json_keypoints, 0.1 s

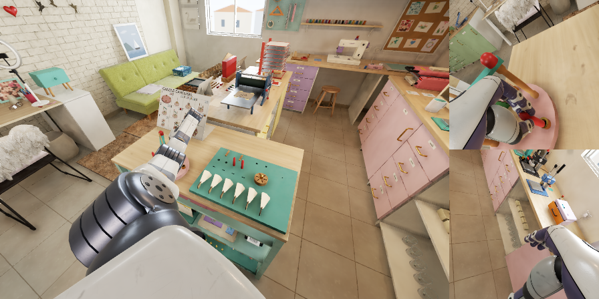R 514 -137 423, 0 0 -100, 96 -29 0, 96, tips 15 -12 123, 21 106 124, 4 106 125, -13 107 122, -28 104 102. L 352 786 112, -2 2 -100, 78 -62 -3, 4, tips 15 -36 124, 25 -53 126, 6 -58 125, -10 -42 56, -22 -42 51. Head 51 42. Camera 103 65 720, 47 58 -67, 77 -63 0
{"right": {"points": [513.7, -136.6, 542.6, 458.7, -119.5, 422.4, 569.6, -153.6, 422.8], "thumb": [15.0, -11.9, 123.1], "index": [21.1, 105.6, 124.2], "middle": [4.0, 106.2, 125.3], "ring": [-12.5, 106.7, 121.6], "little": [-28.1, 104.4, 102.2]}, "left": {"points": [355.0, 783.2, 232.2, 361.5, 778.5, 111.9, 342.8, 793.5, 112.7], "thumb": [14.8, -36.0, 123.9], "index": [24.8, -52.5, 125.6], "middle": [6.4, -57.5, 125.1], "ring": [-9.9, -42.4, 56.1], "little": [-21.8, -42.0, 51.0]}, "head": [0.886, 0.733]}

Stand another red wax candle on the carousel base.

{"right": {"points": [513.8, -136.7, 542.6, 458.8, -119.6, 422.5, 569.6, -153.8, 422.8]}, "left": {"points": [355.6, 782.2, 231.7, 360.3, 779.1, 111.4, 344.8, 791.6, 112.1], "thumb": [16.8, -47.2, 120.9], "index": [22.5, -45.4, 122.9], "middle": [6.0, -50.4, 122.0], "ring": [-10.0, -42.4, 55.8], "little": [-21.4, -41.8, 51.3]}}
